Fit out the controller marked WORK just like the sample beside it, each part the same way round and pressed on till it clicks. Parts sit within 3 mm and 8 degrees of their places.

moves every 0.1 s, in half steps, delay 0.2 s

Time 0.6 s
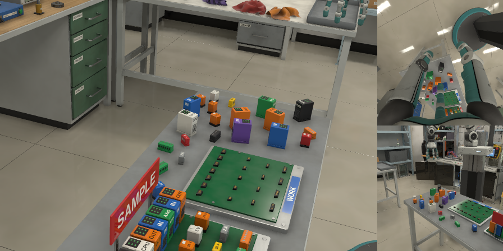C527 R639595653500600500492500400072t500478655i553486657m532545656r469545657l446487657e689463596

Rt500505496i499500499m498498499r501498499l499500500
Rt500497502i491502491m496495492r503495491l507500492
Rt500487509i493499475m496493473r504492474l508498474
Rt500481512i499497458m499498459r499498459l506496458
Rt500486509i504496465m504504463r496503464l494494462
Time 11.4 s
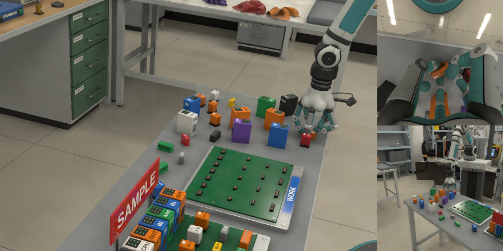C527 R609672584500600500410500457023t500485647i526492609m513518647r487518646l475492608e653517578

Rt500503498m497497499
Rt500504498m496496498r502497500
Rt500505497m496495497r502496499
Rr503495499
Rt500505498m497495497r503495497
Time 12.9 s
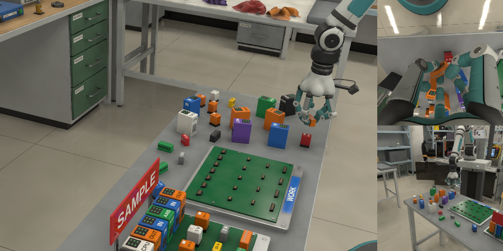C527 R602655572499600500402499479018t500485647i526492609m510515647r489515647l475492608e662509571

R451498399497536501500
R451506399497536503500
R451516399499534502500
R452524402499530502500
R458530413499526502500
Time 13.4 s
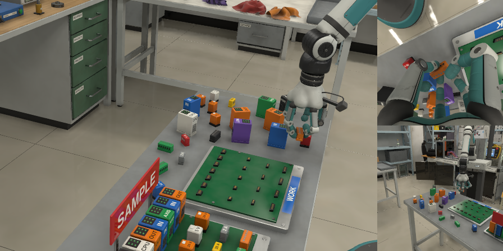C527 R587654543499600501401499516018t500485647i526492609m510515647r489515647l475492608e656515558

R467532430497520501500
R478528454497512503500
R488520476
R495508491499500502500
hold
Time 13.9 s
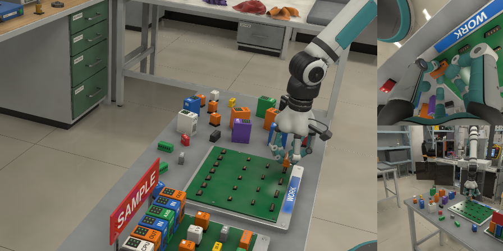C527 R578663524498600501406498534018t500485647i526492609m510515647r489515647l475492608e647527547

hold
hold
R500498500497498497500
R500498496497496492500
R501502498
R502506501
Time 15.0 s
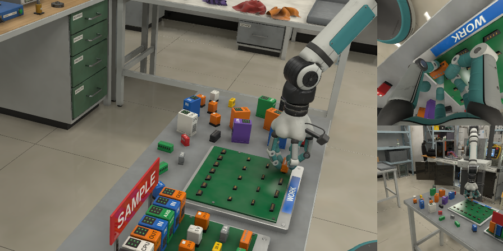C527 R577665522501600500405502532018t500485647i526492609m510515647r489515647l475492608e645530546

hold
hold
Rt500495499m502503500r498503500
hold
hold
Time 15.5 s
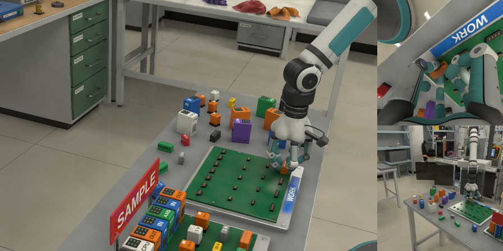C527 R577666522501600500405501532018t500485647i526492609m510515647r489515647l475492608e644531546

Rt500494500m502503500r498503500
Rt500496501m503502500r498503500
Rt500498501m503502500r498503500
Rm503502500r498503500
Rt500501500m502503500r498503500
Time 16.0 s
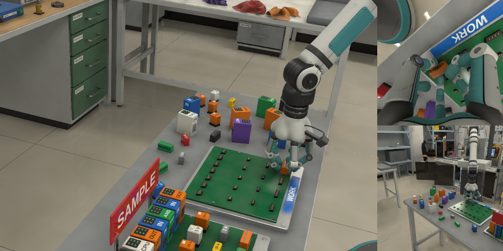C527 R577666522501600500405501532030t500477646i526492609m513519646r487519647l475492608e644531546

Rm502503500r498503500
hold
Rr499501500
hold
R504496502
R505482504
R503462508
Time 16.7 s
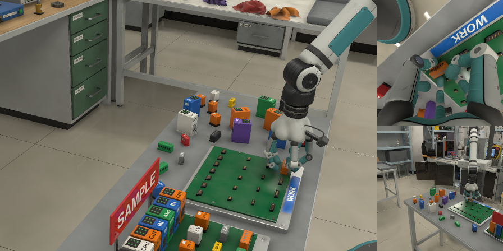C527 R577666522501600500405501532036t500477647i526492609m516523647r484523647l475492608e644531546

R500440522503504499500
R490430539505506498500
R462438556505508498500
R435456568505508498500
R417480574505508498500
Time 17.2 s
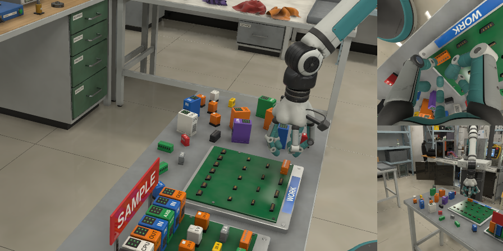C527 R576655527502600501406501534036t500477647i526492609m517523647r484523647l475492608e648525549

R410498575506508500500
R411512573506508500500
R413522572504508500500
R415532573504506500500
R421540571504504502500
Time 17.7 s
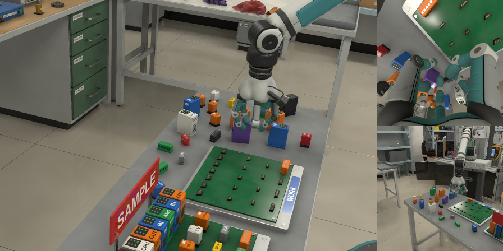C527 R553650547504600506409501542036t500477647i526492609m517523647r483523647l475492608e638536557

R434542564504504502500
R450540553
R470530535
R487520521501502503500
R494508508
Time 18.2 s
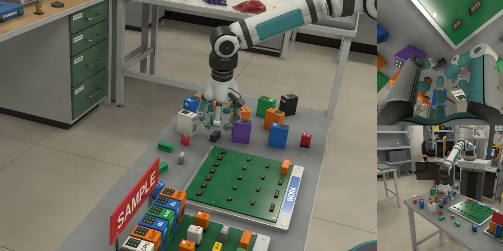C527 R533661565505599509411501546036t500477647i526492609m517523647r483523647l475492608e626564564

hold
hold
hold
hold
R504498502
hold
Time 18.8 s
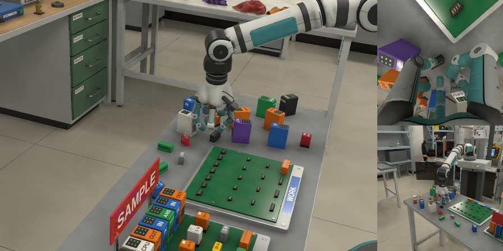C527 R531664567504599509411500547036t500477647i526492609m517523647r483523647l475492608e625570565

hold
R511516505
R517534507
R516534509
R510524506
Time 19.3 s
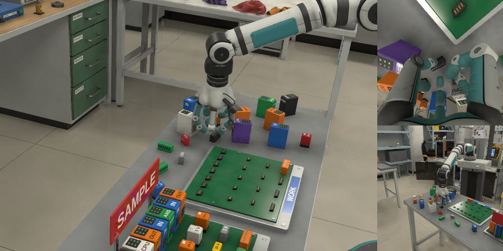C527 R532667568505599509411500546036t500477647i526492609m517523647r483523647l475492608e626569566

R507510505
R504502502
hold
R504498502
hold
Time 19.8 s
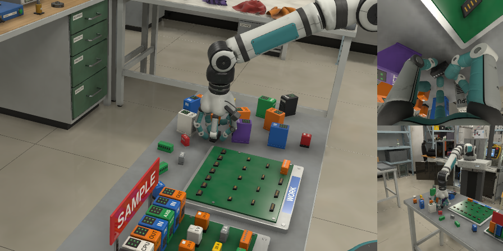C527 R534672568504599509411500546036t500477647i526492609m517523647r483523647l475492608e625570566

Rt500505501m498497500r502497500
hold
Rt500505500
Rt500505499m498497500r502497500
Rm498497500r502497500
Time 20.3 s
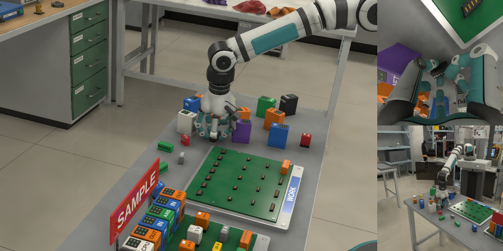C527 R534672569504599509411500546030t500482648i526492609m515521647r485521647l475492608e625570566

Rm498497500
Rm498497500r502497500
Rt500501499m498497500r502497500
Rm498497500r502497500
Rt500502498m498497500r502497500
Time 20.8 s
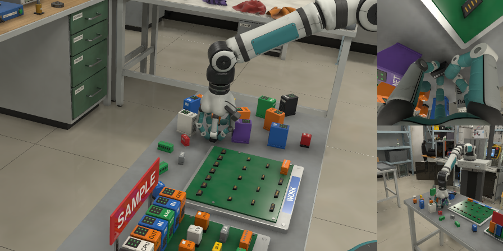C527 R534672569504599509411500546023t500485647i526492609m513517647r487518647l475492608e625570566

Rt500503498m497497500r502497500
Rt500504498m497496499r503496499
Rt500504499m496495497r503495498
Rt500505499m498496498r503495497
Rt500505499m499497498
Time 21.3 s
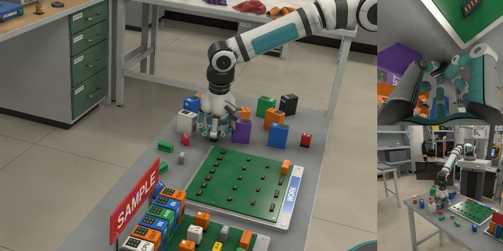C527 R534672569504599509411499546020t500485646i526492609m511516648r489516648l475492608e625570566

hold
hold
hold
R502496501
R502490501
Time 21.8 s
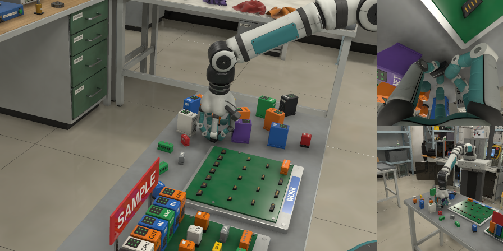C527 R534672569504599509411500546019t500485648i526492609m511516647r489515647l475492608e625570566

R498474495
R496458483
R502446449500498500500
R514440415501494498500
R529448393500494500500
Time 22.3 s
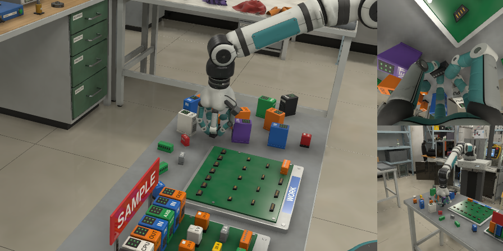C527 R533665565504599509411499546019t500485648i526492609m511516647r489515647l475492608e626568565

R543464386498494499500
R552476385498492499500
R559484386498492499500
R562492387498494499500
R564500388499494497500
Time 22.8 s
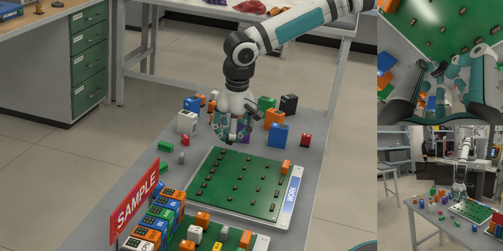C527 R543655534504599509408500540019t500485648i526492609m511516647r489515647l475492608e631553551

R567506391499494497500
R567512396498494499500
R563520407498494499500
R555526425498494499500
R537526453
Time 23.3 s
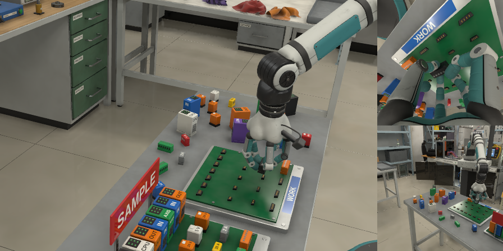C527 R560657503504599509406501535019t500485648i526492609m511516647r489515647l475492608e639546537

R521520476500498500500
R509512493
hold
R501496503
hold
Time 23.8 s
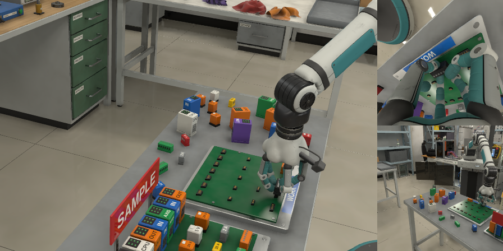C527 R567663494504599510405501532019t500485648i526492609m511516647r489515647l475492608e641547530

hold
hold
R501500503499502497500
R501504503498502495500
R501508503
R501508503
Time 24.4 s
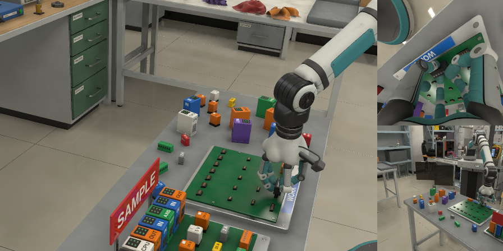C527 R567663494505599509406502533019t500485648i526492609m511516647r489515647l475492608e641548530

R502506501
R504504502
hold
hold
hold
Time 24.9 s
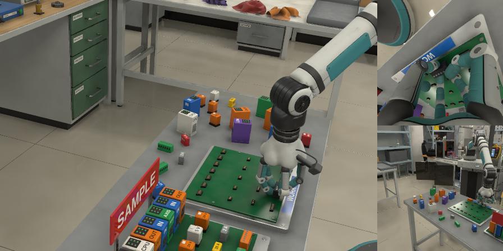C527 R567666494507599508406504533019t500485648i526492609m511516647r490515647l475492608e640550530

Rt500495500m502503500r498503500
hold
hold
Rt500495499m502503500r498503500
Rt500495499m502503500r498503500
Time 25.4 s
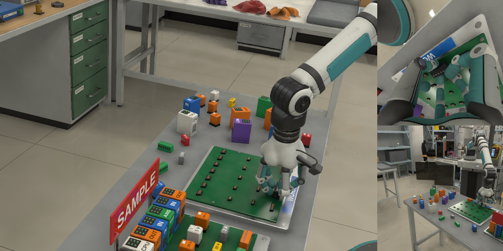C527 R567666494507599508406504533025t500481648i526492609m512518647r488517647l475492608e640550530

Rt500497499m502503500r498503500
Rm502502500r498503500
Rt500501500m502502500r497503500
Rm502502500
hold
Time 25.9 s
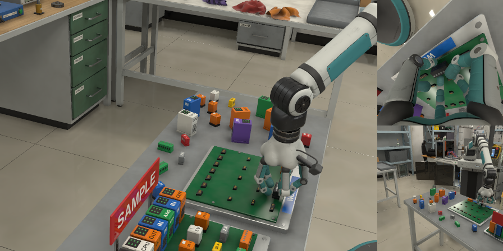C527 R567666494507599508406504533034t500477647i526492609m515521647r485521647l475492608e640550530

hold
R502484501
R502470501
R501454503
R503446503
R502454501
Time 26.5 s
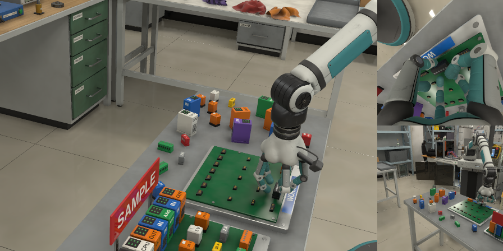C527 R567663494507599508406504533037t500477647i526492609m516523647r483523647l475492608e641548530

R504472502
R501486503
R501494503
hold
hold
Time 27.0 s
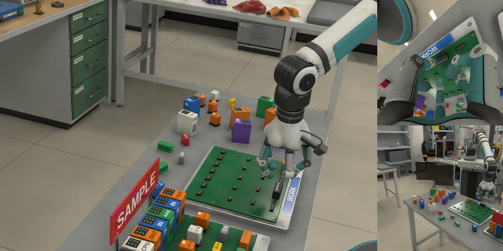C527 R567653494507599508406504533037t500477647i526492609m516523647r483523647l475492608e643543531

B502502498
B509509492
B519517484
B529525476
B536532470
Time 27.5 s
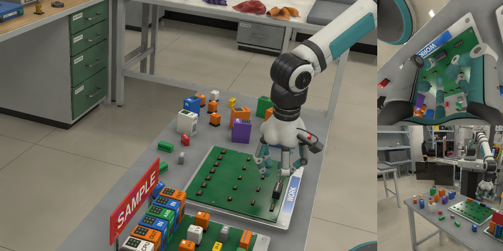C527 R563653495507599508406503535037t500477647i526492609m516523647r483523647l475492608e641543531

B542537465
B545540463
B545540462
B543538463
B539534467
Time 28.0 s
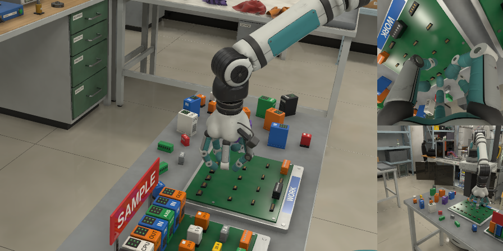C527 R531654499508599507411504546037t500477647i526492609m516523647r483523647l475492608e614543526

B533529472
B525522479
B515513487
R506494500500500500500
hold
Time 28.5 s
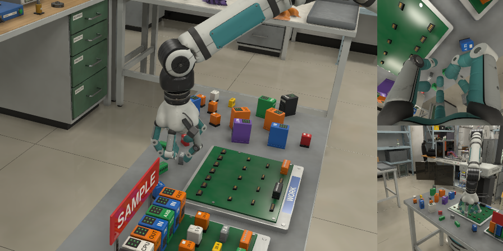C527 R505654507509599506417504555037t500477647i526492609m516523647r483523647l475492608e589543524

hold
hold
hold
hold
hold
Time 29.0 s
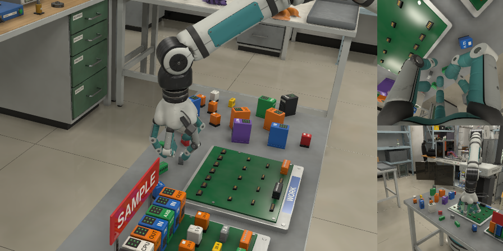C527 R505653507509599506417504556037t500477647i526492609m516523647r483523647l475492608e587543524

R503496503
R498496514500506500500
R496496531499514502500
R493502553498532504500
R490508572498550504500
R489514578498562506500
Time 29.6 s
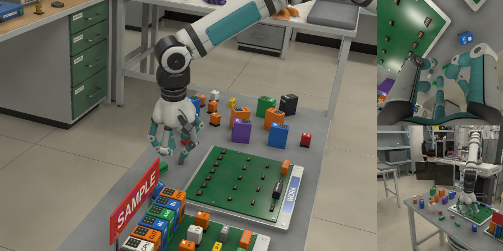C527 R504653510509599506420504560037t500477647i526492609m516523647r483523647l475492608e587543526

R492514577498568506500
R493512573500572506500
R496512568501574507500
R495514565501574507500
R494514560501574507500
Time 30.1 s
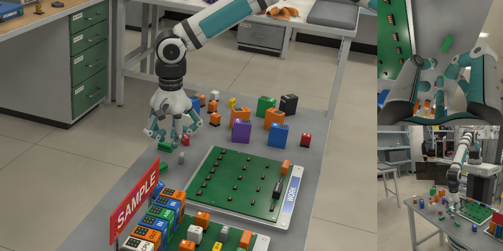C527 R501657530506600500468502595037t500477647i526492609m517523647r483523647l475492608e585543537

R494518552502568505500
R493518543502556505500
R494518530503536503500
R497514518502520501500
R501506509502508501500
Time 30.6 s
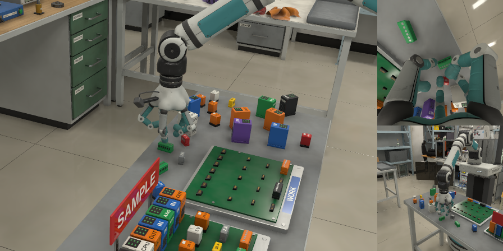C527 R498662545500600499532501595037t500477647i526492609m517523647r483523647l475492608e584544544

R503500503
hold
hold
Rm499498500r501499500
hold
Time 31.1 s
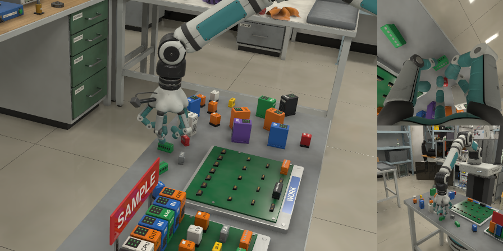C527 R497664548500600500541500591036t500477647i526492609m516522647r484523647l475492608e584546545

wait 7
R501516503
R498532504499502502500
R499532502
R502522501500500500500
R504510502
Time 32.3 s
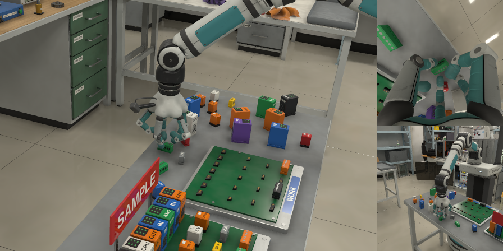C527 R497669548499600500541500591034t500477647i526492609m515521647r484522647l475492608e582549545

hold
hold
hold
R502498501t500505501m498497500r502497500
hold
Rt500505500m498497500
